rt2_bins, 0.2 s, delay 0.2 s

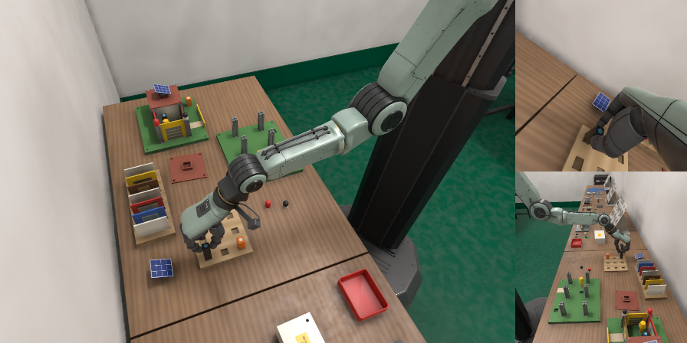R 651 -281 876, 0 0 -100, 81 -58 0, 7, tips 20 37 149, 21 73 151, 8 52 89, -13 49 80. Base. Camera 914 95 1675, -52 -41 -75, -63 78 1

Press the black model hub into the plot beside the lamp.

0 128 128 132 128 128 128 255 128 135 126 129 122 126 128 128 127 128 128 127 128 128 128
